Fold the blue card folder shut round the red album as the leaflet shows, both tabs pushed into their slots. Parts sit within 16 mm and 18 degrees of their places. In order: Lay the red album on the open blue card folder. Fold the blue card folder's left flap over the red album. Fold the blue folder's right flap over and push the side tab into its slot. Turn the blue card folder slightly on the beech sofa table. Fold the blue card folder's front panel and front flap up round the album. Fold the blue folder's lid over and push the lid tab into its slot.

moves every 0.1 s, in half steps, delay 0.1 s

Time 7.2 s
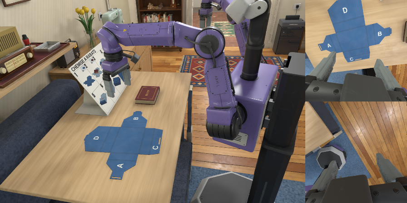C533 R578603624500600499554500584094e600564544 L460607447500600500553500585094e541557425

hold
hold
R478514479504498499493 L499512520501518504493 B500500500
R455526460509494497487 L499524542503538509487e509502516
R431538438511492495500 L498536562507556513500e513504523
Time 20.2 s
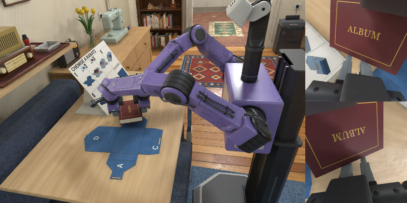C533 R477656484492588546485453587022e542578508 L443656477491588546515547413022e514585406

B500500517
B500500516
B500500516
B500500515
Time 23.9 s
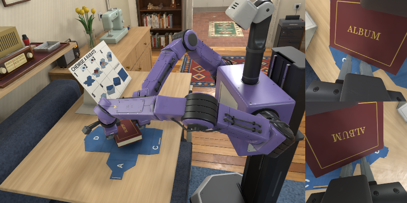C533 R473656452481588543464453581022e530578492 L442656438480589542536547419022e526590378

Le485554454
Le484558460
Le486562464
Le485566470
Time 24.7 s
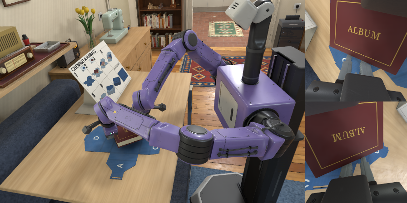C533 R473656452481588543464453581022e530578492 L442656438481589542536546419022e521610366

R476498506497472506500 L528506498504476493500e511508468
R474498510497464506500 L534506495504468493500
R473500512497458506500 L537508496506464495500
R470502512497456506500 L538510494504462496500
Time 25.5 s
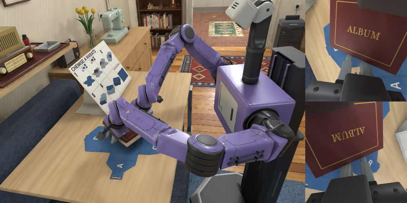C533 R468656457466589531434454559023e528576505 L446656431465588531566547441022e526607356

R470504500497456506500e488512555 L541510500503460494500
R470504498497454506500 L542510501504460496500e514472495
R470502495496454504500 L542508501504458496500e513472499
R470504495496454504500 L542508504504458496500
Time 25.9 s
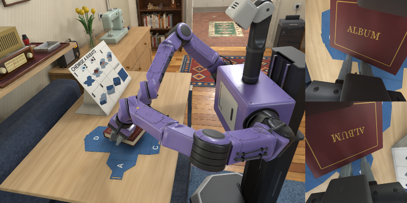C533 R465657459458588521421453539023e526578516 L450656427458588520580547461022e529601354

R471504492496456504500 L542508507504458496500
R471504492496456504500 L542508510503460497500
R472504488494456503500 L542508510503460497500
R474504486496456501500 L542508510503460497500
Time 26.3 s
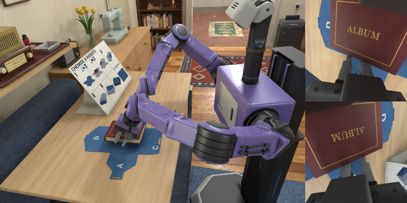C533 R460657460454588508413453515023e524581525 L455657425454589508587546485022e531595355

R474504484496456501500e485538539 L541508511503458497500e505468528
R475504482497456503500 L539508513503458497500
R475506479496456501500 L538508514504458499500
R477506478496456501500 L536508515503460500500
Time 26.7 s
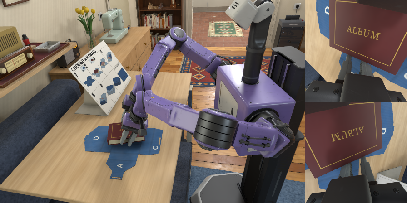C533 R456657459454589494412453490023e522588533 L461657425454589495588546510022e533589360

R478504477496456501500 L535506517503458500500
R481504477496456501500 L533506518503458500500
R481504474496454501500 L531506518501458499500e503474550
R482506473496454501500 L529506519501458499500e503478550
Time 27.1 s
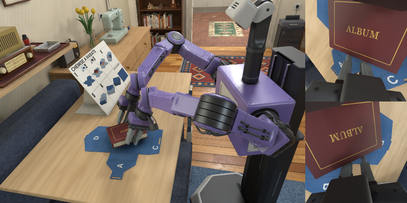C533 R452657457457589482418453467023e520594537 L467658425457589483582546534022e534583368

R484506471496454501500 L528504518503456500500e503480552
R485506470496454501500 L525504521501456501500e504482557
R488506470497454500500 L523504522501456501500
R491506470497454500500 L522504523501456501500
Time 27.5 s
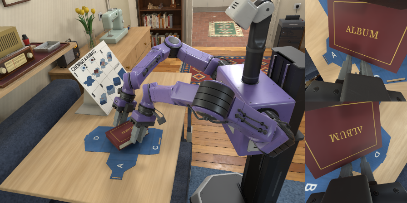C533 R449657454463588472429453448023e517600538 L471658427463589473572545552022e534579377

R493508469497454500500 L521506522501456501500
R493506469497454500500e481538482 L521506522500456500500
R494506467499454501500e481538480 L518504522500454500500
R497504467499454501500 L516506523500454500500
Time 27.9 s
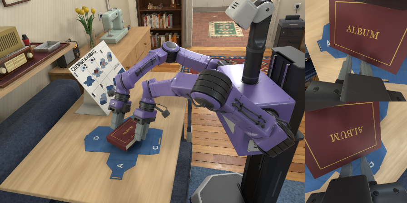C533 R446658449473588462448453428023e514606536 L476658430473589463553546572022e535577388

R498506469499454501500 L515506522501454501500
R500506467497454500500 L513506523500454503500e497512547
R501506469497456500500 L512506522500456503500e493516539
R502506473499460499500 L509506522499460501500e492518535
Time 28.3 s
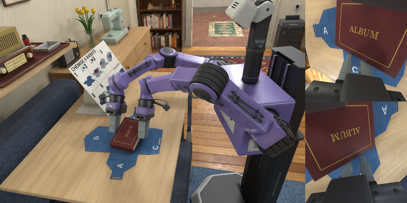C533 R445658444484588456470453417022e511612531 L479658434485589457532546583022e536577397

R503506480500470500500 L507506516500468500500
R505506487500482500500 L504506510
hold
hold
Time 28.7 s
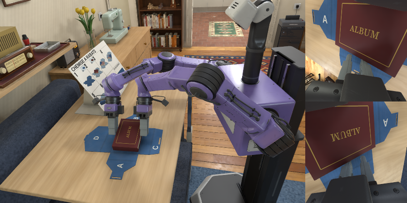C533 R445658441494588453487453413022e509615526 L480658437493589454515546587022e534580402

hold
R496516501 L494520503
R491528503 L490530504
R491534503 L490534504
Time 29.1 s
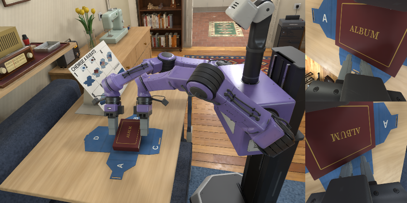C533 R445658441494588453488453413022e509615525 L480658437493589454514546588022e534580403

R493532501 L494530503
R490524501 L503524500
R487520501 L511520498
R484520501
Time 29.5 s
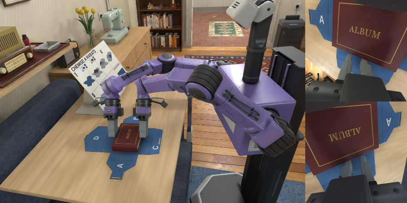C533 R444661441494588453488452413023e509616525 L479661438493588454513547587022e533581404

hold
L501508499
R500504500 L503506500
hold
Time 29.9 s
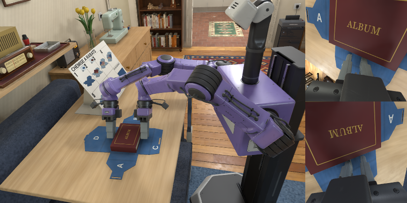C533 R442663441495588453487453413022e508617523 L480663437493589454514546588022e533581403

hold
hold
hold
hold
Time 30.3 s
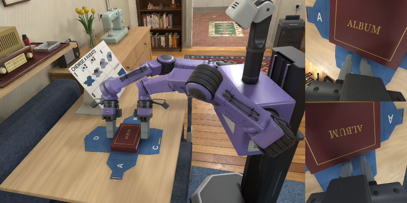C533 R442662441494588453488453413022e508617523 L480663437493589454514546588022e533581403

L501508499
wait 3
R497480503500504500504 L503480497500504500505
R496454507500508497507 L503454492501508499507
R502442520502520493500 L496444479507522496500e514474448
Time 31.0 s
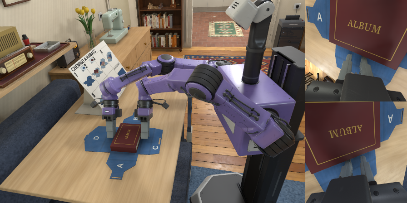C533 R442661441494588453487453413026e508617523 L481662437493589454514546588027e534580403

R512452533505534487506 L487456466512536492506e504482419
R525476550506550480500e520464550 L473480451516552488500e491498394
R533496562506562478505e526466563 L461498444520564487506e486514379
R540510569506568475500e530466567 L455510441522572485500e484532372
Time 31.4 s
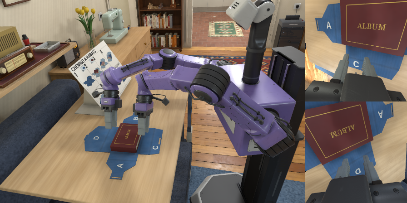C533 R444652446491589456469456416035e510610527 L479652432489592461532540586035e535577391

R543514569508570473506e532464560 L455512438522574485505e486546374
R544516568509570472500e534462551 L455514435522574485500
R544516568509570472506e534464545 L457514434522572485506
R543514569509570472500e534464539 L457512434525572485500
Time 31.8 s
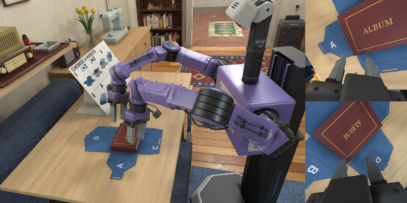C533 R450652458488593464432466435046e516604539 L471653422485597480570525567046e533584370

R543514569509572472506e536468538 L458510435525574485506
R543512569508572473500e536470535 L458510435523574487500
R544514571508570473504e534472534 L461512435522574485504
R543518569508568473500e534474531 L464516435522572485500
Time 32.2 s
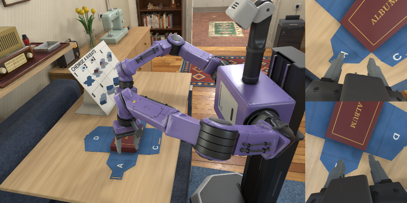C533 R458653470490596473407481469058e522598546 L464653410490599500594510533058e532595354

R540524566506564475500e530482529 L468522437520566487500
R533536562505550479500 L474536440519554491500
R525548559502536484500 L478548444516538493500
R517560550499520490500 L485562454513522496500
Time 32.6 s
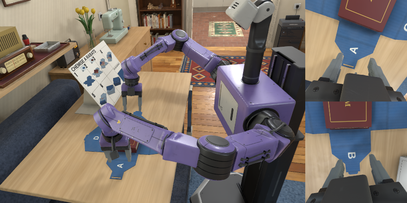C533 R465655482494598480400496506062e528595552 L458656399501599515600500495062e530605350

R510564540497510497500 L490564463
R505548526 L497550476
R502528511
L500514497500500500500
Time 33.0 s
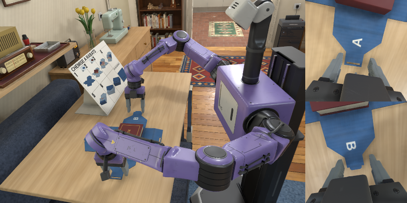C533 R467663489496598479401499515062e530598557 L456664393505598520599498485062e530611347

hold
L500508500
hold
hold
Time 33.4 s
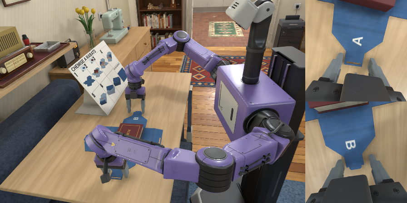C533 R467665490496598479401499515062e531598557 L456665392505598521599498485062e530612347

hold
L501506499
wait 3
R507510499507500496500 L494508500501500501500
R511514498511498495497 L490510501500500503497
R511518498511498495500 L490514501
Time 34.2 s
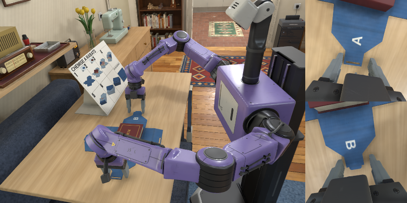C533 R467665490496598480401499515062e530598557 L456665392505598521599499485062e530611347

R506522497507500499497 L494518500
L497516500500498500497
L500512500
hold
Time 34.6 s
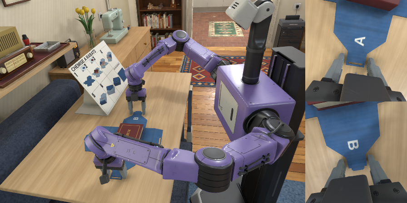C533 R468667489498599485401500515056e529597555 L455666392504598521599499485056e530612348

hold
hold
R500512500500500500497 L500508500500500500497
hold
R500512500500500500497 L500508500500500500497
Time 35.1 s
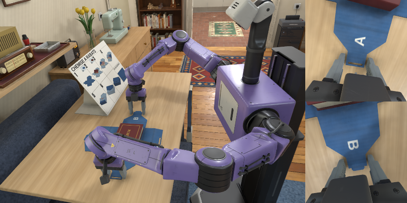C533 R468667489498599485401500515055e529597555 L455666392504598521599499486053e530612347

hold
R500512500500500500497 L499508501500500500497
hold
R499512501500500500497 L500508500500500500497
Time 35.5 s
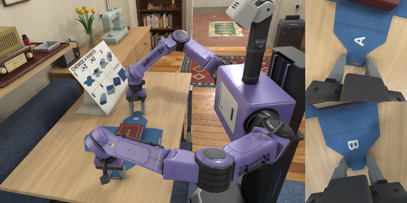C533 R469667489498599485401501515048e529597555 L455666392504598521599499486047e530612347

hold
R499512501500500500497 L500508500500500500497
hold
L499506499
L500494500506500500500
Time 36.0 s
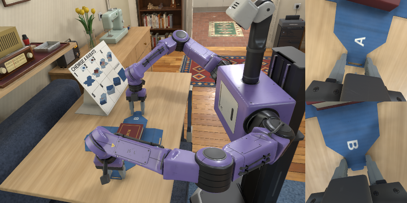C533 R469667489498599486401501515045e529597555 L455666392503598521599500486045e530612347

L500476500513500499500
L500458506520500498500
L501448510521500496508
L500462508517500498500e504500496
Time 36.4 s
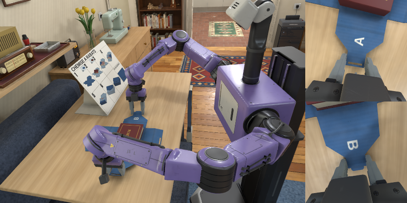C533 R468667489498599486401501515045e529597555 L455662392504596527599500485045e531611346

hold
hold
hold
hold
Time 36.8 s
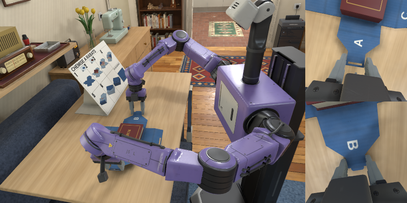C533 R468667489498599485401501515045e529597555 L455656393505594534599500485045e531611346

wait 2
L500488506509500497500
L499466517519500496500
L504438537530500497500
L508424555534500495500
L510424575531500495500
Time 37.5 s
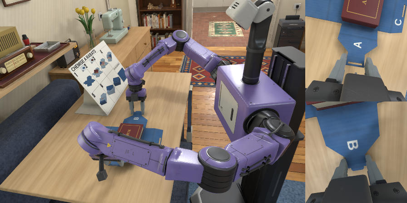C533 R468667489498599486401501515045e529597555 L455652395506591540599500485045e531610346

L511434588524500497500
L512452601514500498500e486488526
L515472607
L516496614504500499500
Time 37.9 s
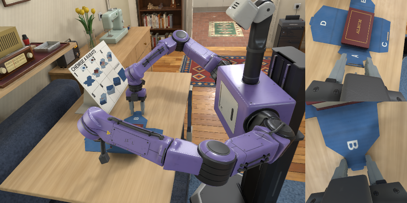C533 R468667489498599486401501515045e529597554 L457637409508583555599500486045e530607349

L517518615
L516542611
L515562604
L513582590e478528526
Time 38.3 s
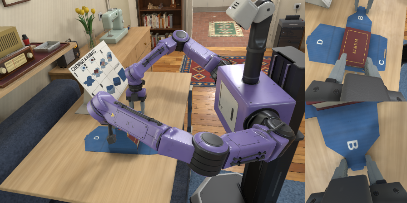C533 R468667489498599486401500515045e529597554 L460636429508582557599500486045e527606355

L509594577
L507590557
L504576537500500500520
L502552520
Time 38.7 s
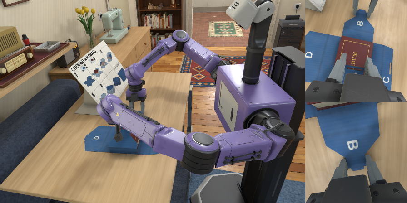C533 R468667489498599486401500515045e529597555 L462649443508582557599500486045e523610360

hold
hold
L499508496
L496490481503500500500
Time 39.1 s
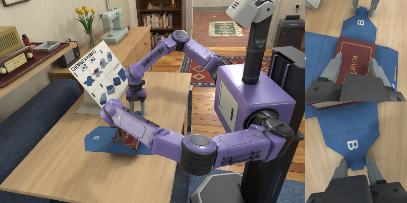C533 R468667489498599486401501515045e529597555 L462655445508582557599500485065e522612361

L493472463504500499500
L489458442507500499500
L487454427510500499500
L487456416513500499500
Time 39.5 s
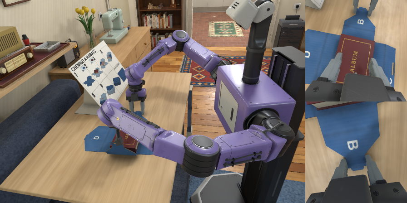C533 R468667489498599485401501515045e529597555 L461650440509581559599500486065e524611358

L489464412516500496500e523510457
L489480409516502496500e520520460
L486496406517502498500
L486514406517500498500
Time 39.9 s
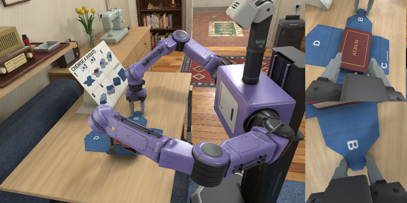C533 R468667489498599485401501515045e529597555 L459642425509575565599500486065e528612350

L486524406517500498500
L487532413514500498500
L488532423511500498500
L492524450509500497500
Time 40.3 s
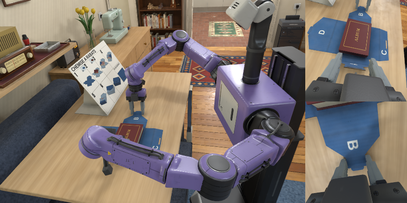C533 R468667489498599486401501515045e529597555 L457643411510569572599501485065e531616344

hold
hold
hold
L500508500
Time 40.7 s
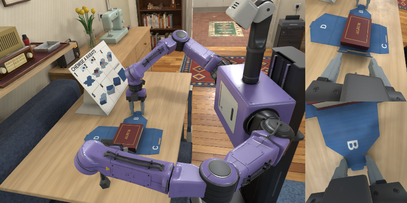C533 R468667489498599486401501515045e529597555 L456645402511565575599500485065e532618343

hold
L497514497
L496524493
L495528491497500500497
L496524493
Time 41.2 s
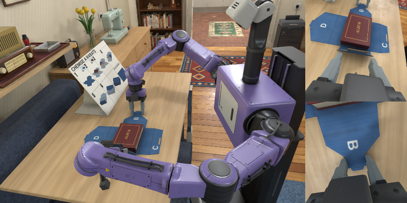C533 R468667489498599486401501515045e529597554 L456646402511565575599500485065e532619343

L497516497500500500497
L500510500500500500500
L500508500500500500497
hold
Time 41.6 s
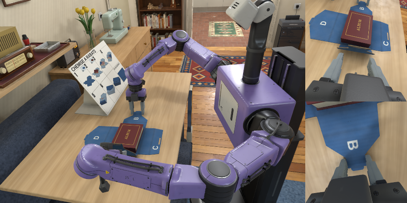C533 R468667489498599486401501515045e529597555 L456648401511566575599500485056e532619343

L499508501500500500497
L499508501
L499508501500500500497
hold
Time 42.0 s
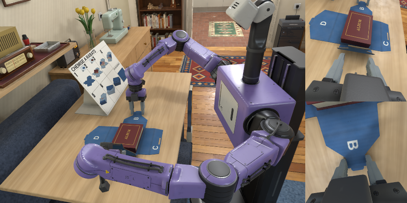C533 R468667489498599486401501515045e529597555 L456648401511566575599500485050e532619343

L500508500500500500497
hold
L500508500500500500497
hold
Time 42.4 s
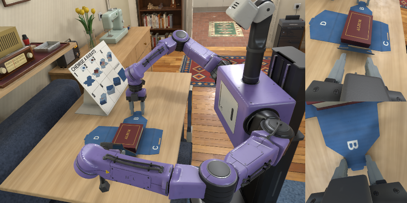C533 R468667489498599486401501515045e529597555 L456648401511566575599500485047e532619343

L499510501500500500497
hold
L499510501500500500497
L500508500
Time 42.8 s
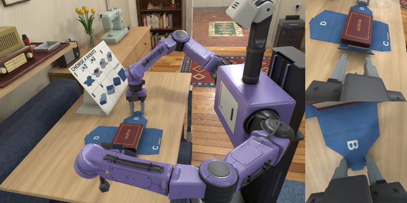C533 R468667489498599486401501515045e529597555 L456648401511566575599500485038e532619343

L500508500500500500497
hold
L500508500500500500497
hold
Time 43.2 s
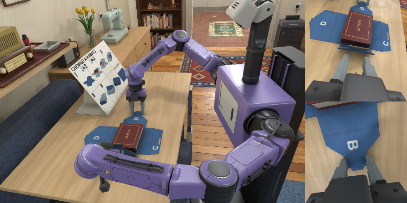C533 R468667489498599486401501515045e529597555 L456648401511566575599500485032e532619343

L499508501500500500497
hold
L499508501500500500497
hold
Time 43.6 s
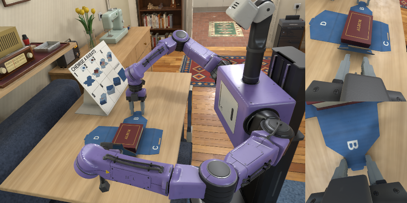C533 R468667489498599486401501515045e529597555 L456648401511566575599500485026e532619343

L500508500500500500497
hold
L500508500500500500497
hold
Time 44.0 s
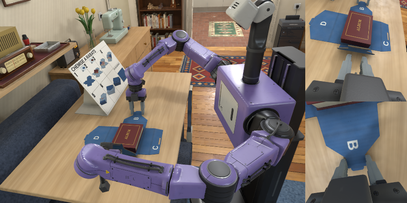C533 R468667489498599486401501515045e529597555 L456648401511566575599501485020e532619343

L500508500500500500497
hold
L499508501499500499497
hold
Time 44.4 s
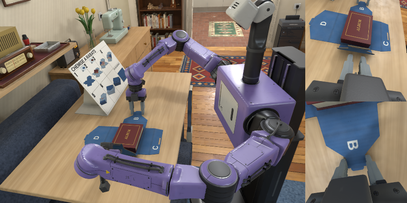C533 R468667489498599486401501515045e529597555 L456648401511566575599501485014e532619343

L499510501500500500497
hold
L499508499500500500497
hold
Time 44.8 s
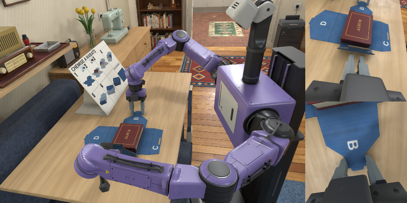C533 R468667489498599486401501515045e529597555 L456648401511566575599500485007e532619343

L500508500500500500497
hold
hold
hold
R500502500492500500500 L501500516
